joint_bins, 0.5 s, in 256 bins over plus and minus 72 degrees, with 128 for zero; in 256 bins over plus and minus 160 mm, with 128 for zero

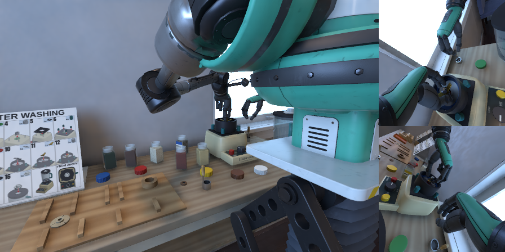R joints -61 139 14 78 -148 -45 -119, 539 -271 150, 12 24 -96, 42 87 26, 10, tips 15 35 124, 21 59 125, 4 60 125, -12 60 122, -27 62 109. L joints 63 12 -70 85 44 -63 24, 519 -114 167, 5 -2 -100, -73 68 -5, 25, tips 16 -27 124, 23 -67 125, 6 -67 125, -10 -41 63, -21 -39 56. Torso joints 336. Base. Camera -214 372 343, 90 -36 -24, -38 -92 -3

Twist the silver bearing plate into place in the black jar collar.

128 128 128 128 128 128 128 26 128 128 128 128 128 128 128 128 128 128 128 128 128 128 128 129 125 129 126 127 121 135 63 127 127 128 128 128 128 128 128 129 128 128 130 128 128 131 128 128 128 128
